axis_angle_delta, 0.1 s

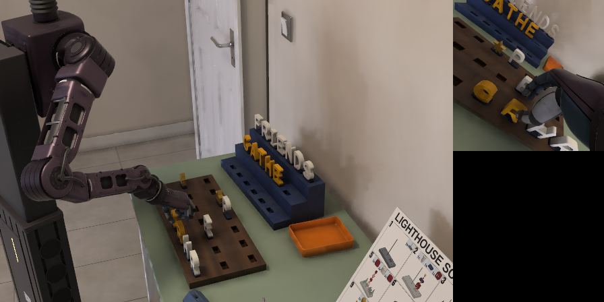R 201 -281 99, 9 8 -99, 93 -36 6, 26, tips 12 20 105, 20 59 105, 5 59 105, -8 34 56, -18 33 50. Base. Camera -541 -1447 1063, 54 69 -48, 77 -64 -4

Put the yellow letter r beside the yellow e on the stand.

position: 0.1 0.0 -1.4; rotation: 0.45 0.83 -0.33 0.1; gripper: 2.6; thumb: 0.0 0.0 0.0; index: 0.0 0.0 0.0; middle: 0.0 0.0 0.0; ring: 0.0 0.0 -0.1; little: 0.0 0.0 -0.1
base: 0.0 0.0 0.0
